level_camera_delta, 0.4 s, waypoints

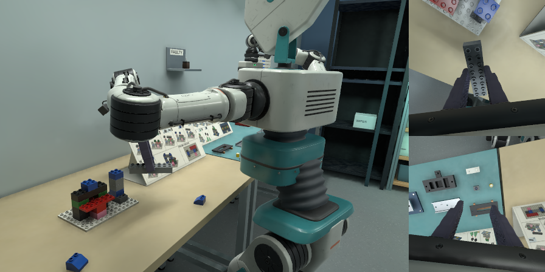R 220 145 1336, 0 100 0, -76 0 -65, 57. L -154 303 782, 24 97 4, -16 -1 99, 30. Base. Camera 438, 1 25 97, 100 -4 0

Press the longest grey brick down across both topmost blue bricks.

R500500500500500500500 L401485482499420499490 B500500500
